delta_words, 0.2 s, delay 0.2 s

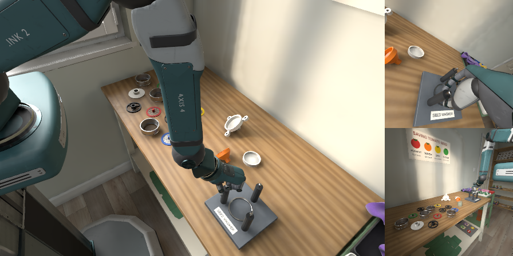R 106 612 333, 0 100 0, 100 0 3, 4, tips 6 33 124, 23 59 125, 7 45 69. Camera 718, 0 72 69, 100 0 0

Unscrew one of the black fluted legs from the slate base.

R right 0 open 5t498496500i503504500m500500499
